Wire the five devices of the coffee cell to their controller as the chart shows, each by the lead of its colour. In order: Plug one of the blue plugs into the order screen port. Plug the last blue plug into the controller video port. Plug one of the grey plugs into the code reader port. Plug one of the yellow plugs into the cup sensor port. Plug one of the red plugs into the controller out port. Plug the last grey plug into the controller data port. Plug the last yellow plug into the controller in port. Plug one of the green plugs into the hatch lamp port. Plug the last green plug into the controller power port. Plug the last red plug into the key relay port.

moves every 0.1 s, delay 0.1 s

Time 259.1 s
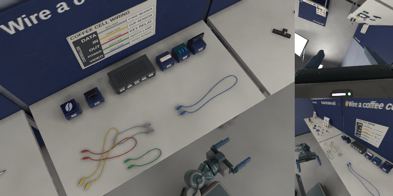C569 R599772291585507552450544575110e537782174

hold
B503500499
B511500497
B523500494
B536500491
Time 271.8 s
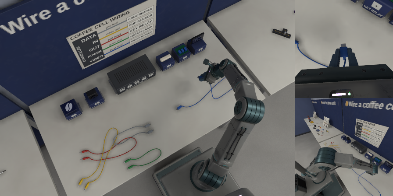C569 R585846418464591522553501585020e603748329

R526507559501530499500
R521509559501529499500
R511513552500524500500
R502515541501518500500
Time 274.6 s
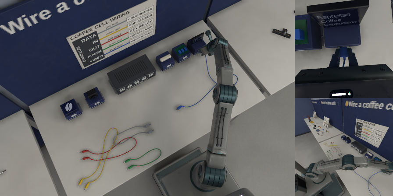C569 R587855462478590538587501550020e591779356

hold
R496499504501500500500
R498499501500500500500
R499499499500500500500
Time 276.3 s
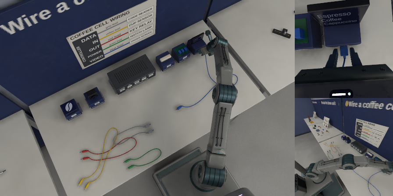C569 R588853460479591536587500550032e591773353

R489480461497485504491
R481485452495477506500
R475488446493472507500
R472492444492470507500
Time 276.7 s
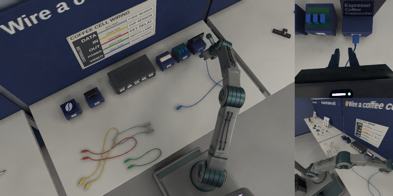C569 R582845443466590526572508569023e597761344

R471495444491469507500
R471497444490469506500
R471497444489469505500
R471497443489469503500
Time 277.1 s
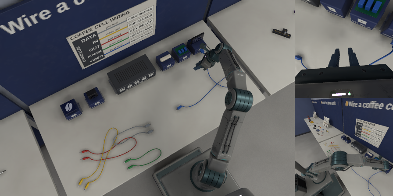C569 R570843420453588497536523591023e599757340

R472497443489469502500
R473499444489469501500
R474500444488469500500
R475502444488469499500
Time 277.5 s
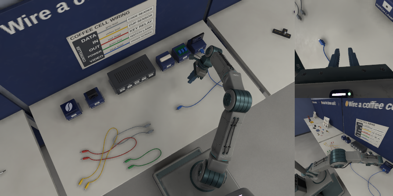C569 R559842397459584464494537593023e594755339

R476505446489470498500
R480508454491474497500
R484510464493479497500
R489511475495486498500
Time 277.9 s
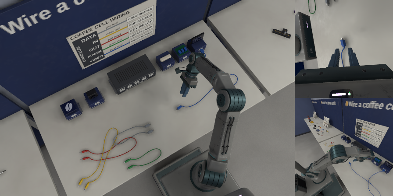C569 R549844376481578441461549578023e587754340

R493510484497492499500
R497506492499497499500
hold
hold
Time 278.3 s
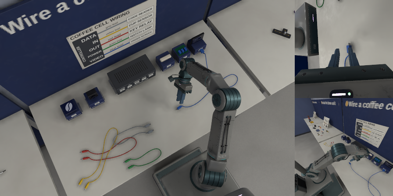C569 R547847370488576436454553572023e585755341

hold
R498517498500499500500
R497532497
R497531498
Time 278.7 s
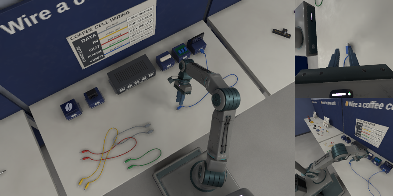C569 R546854370489576436454553571023e584757343

R499519499
R500512499
R500509500
hold
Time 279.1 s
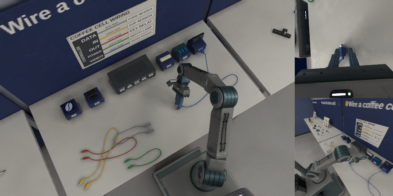C569 R546860370489576436454553571024e584760346

R501503500
R502503498
R503502496
R504503494
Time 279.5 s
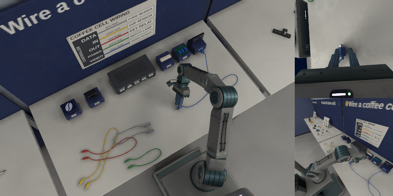C569 R546860369489576436454553571023e584760345

R504504494
R504504495
R503504496501500500496
hold
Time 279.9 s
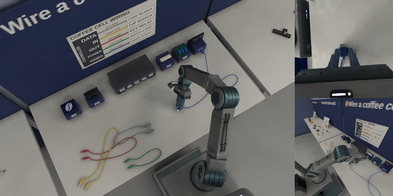C569 R548860366489576436454553571021e585759344

hold
R500501500500500501497
R500501500501500501500
R501500499507500504500
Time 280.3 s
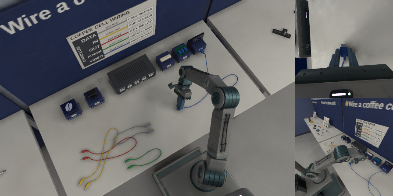C569 R548861366489576436454553571020e585759344

R502500497513500508496
R503499497516500510509
R502499497516500511500
R502500498516500511500
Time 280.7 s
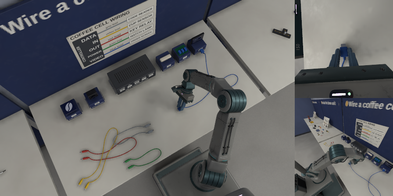C569 R549861365478585453448531580020e591750336

R502501498516500511500
R502501498516500511500
R501501498515500510500
R501504499510500506500e508493489
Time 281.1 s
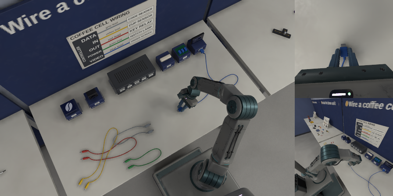C569 R549861364465590473445504584021e598744327

R500507500
R500507501
R500506500
R500504500
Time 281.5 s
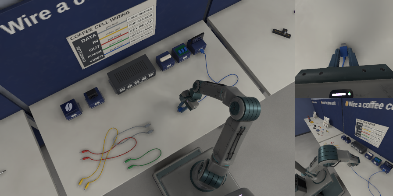C569 R550863364463590476445500584021e599745327

hold
hold
R500502500500500500490
hold
hold
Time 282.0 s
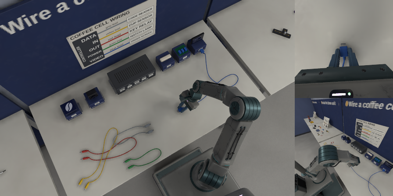C569 R550863364463590476445500584020e599745327

hold
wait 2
R497491501500503500500
R493479502500508500500
R485470504500516501500
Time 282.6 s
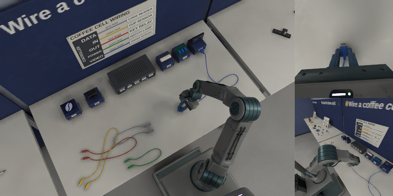C569 R548859365462590478450500586020e598742324

R477468506499524502500
R467472510499529502500
R460478512500532502500
R454486513500533502500
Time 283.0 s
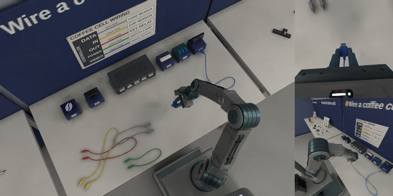C569 R536848369455589494487500599020e591735315

R453492513500534502500
R453497515500534502500
R454499515501533502500
R457502515501531502500
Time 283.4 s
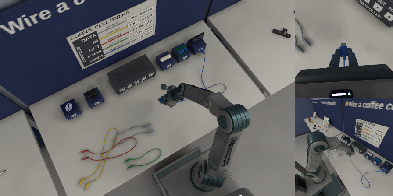C569 R517846375455588516535500594020e578733313

R460503515501529502500
R465505516501527501500e456504498
R469507516501525501500e454506496
R472508516501524501500e450509493
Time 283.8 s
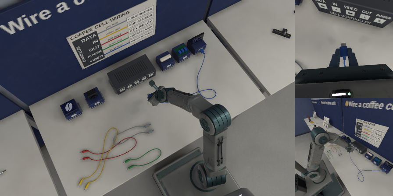C569 R502848382464587534568500573020e560735312

R474510518501522501500
R478511521501520500500
R483512520501514500500
R489511516
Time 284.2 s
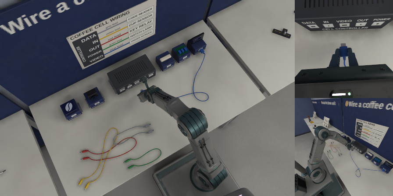C569 R492853389474586543586500552020e540740310

R495507510
hold
hold
hold
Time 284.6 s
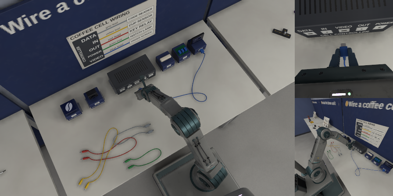C569 R491854392474586544586500551020e538742312

R498502509
R496503516501501500500
R494502518
R493500514
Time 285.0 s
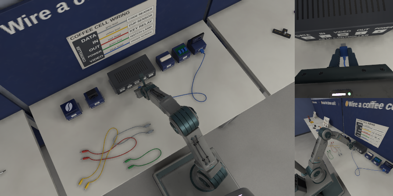C569 R490855397475586545587500550020e536745314

R494499511
R496500508
R497500505
R497499505
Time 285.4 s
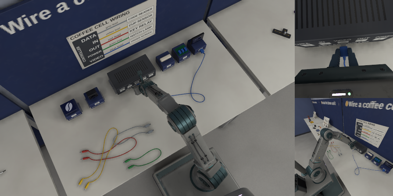C569 R487855401475586545587500550020e535747316

R497500505501500501500
R496500506502500502500
R496500508503500502500
R494500509
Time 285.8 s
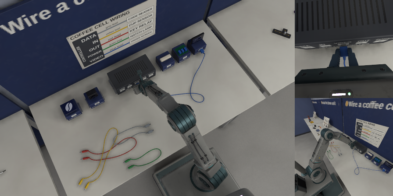C569 R487855402474585546587500550020e535748317

R494500510
R494500509
hold
hold
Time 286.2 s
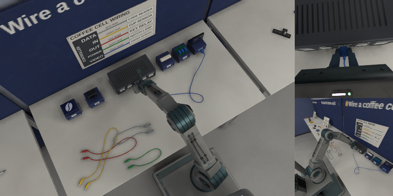C569 R486855403474585546587500550020e534749318

hold
R497499505501500501500
R498499502500500500500
R500499500
R501499499500500500500
R501499499
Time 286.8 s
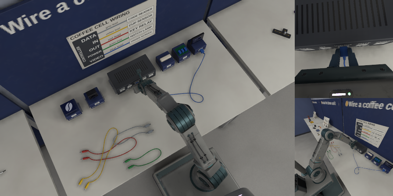C569 R486855403474585545587500550020e535748318

hold
hold
R501499499500500500512
hold
hold
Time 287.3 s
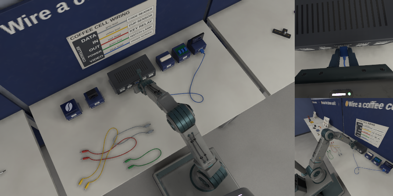C569 R486855403474585545587500550032e535748318

hold
hold
hold
R503492493
R507485485500501499500
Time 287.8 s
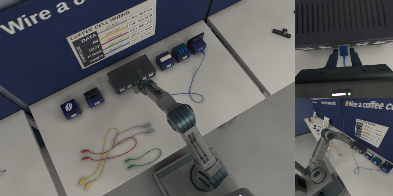C569 R487855402474585545587500550032e535747316

R510480478500508497500
R510483474500516495488e476491453
R508486471501523492500e465498447
R509489471501527491500e460508446
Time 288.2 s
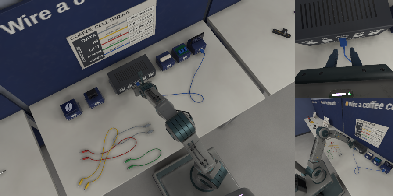C569 R491847391489587549594494532020e528743300

R509491471501529490500e458516449
R508493469500531489500
R508493467498531489500
R507495466497531490500
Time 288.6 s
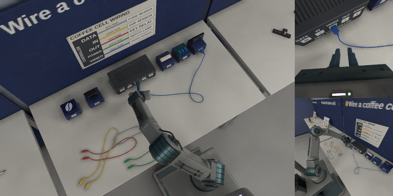C569 R494844380518586547598482496020e513750281

R507497465496532490500
R506498464495532490500
R505500463494531491500
R505501462493531492500
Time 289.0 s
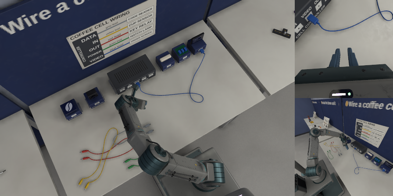C569 R496842366547584528584468456020e505758277

R504504462491532493500
R502506463491531493500
R502508468491528495500
R501509472493523496500
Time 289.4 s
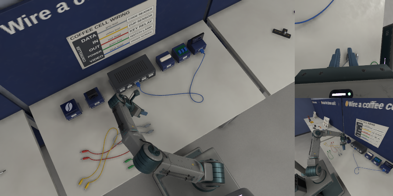C569 R498844349560580491551453428020e500765281

R501510480495516498500
R500510484496510499500
R500506491
R500502497499502500500
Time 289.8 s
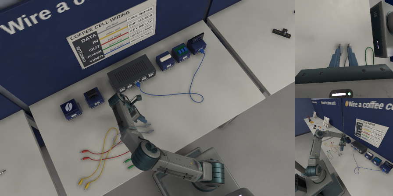C569 R498848342559578477538448423020e499767283

hold
hold
R505516501
R508531502501499499500
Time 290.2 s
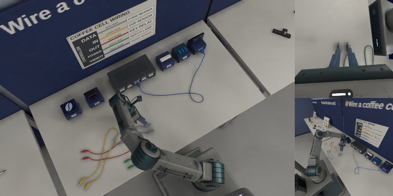C569 R498848342558578476538448423020e498768283

R506530501
R502519500
R501511500
R500509500
